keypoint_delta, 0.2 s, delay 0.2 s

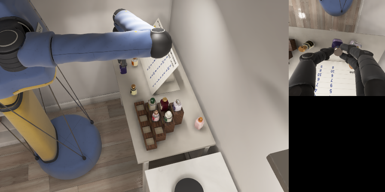R -128 1310 1126, 0 100 0, -28 0 96, 16, tips 0 -19 176, 15 19 178, -15 18 177. Base. Camera 1456, 1 83 55, 100 -1 0

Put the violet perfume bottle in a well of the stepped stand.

R517437459496500512504500483t500509497i500491497m500494498 B500500500
